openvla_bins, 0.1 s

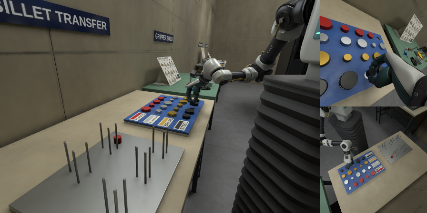R 185 -34 924, -3 94 34, -48 -31 82, 20, tips 15 29 124, 25 63 126, 7 64 125, -10 43 56, -22 42 50. Base. Camera 339, 3 -94 -34

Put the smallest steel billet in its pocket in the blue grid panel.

129 131 129 128 128 128 12 128 128 128 128 128 128 128 128 128 128 128 128 128 128 128 128 128 128
